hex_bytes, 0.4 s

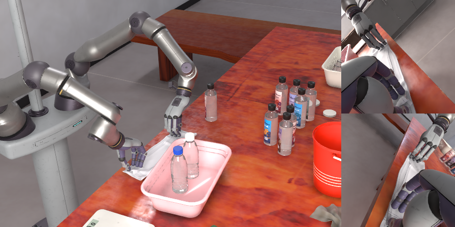R -207 1078 1516, 6 100 -3, 61 -1 79, 18, tips 17 34 136, 24 67 137, 5 70 138, -13 68 134. L -40 1078 1744, 7 100 -7, 57 2 82, 20, tips 17 -31 136, 24 -68 137, 6 -68 138, -13 -69 134. Camera 1096, -3 49 87, 100 6 0

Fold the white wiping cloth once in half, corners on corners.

7FD7B28098008008008EA8017927F980786D7F680081C7FF7FD83F8008028658077F08137FE8EF7FB8657FD8087827FA8007B37FF7EE7AE801
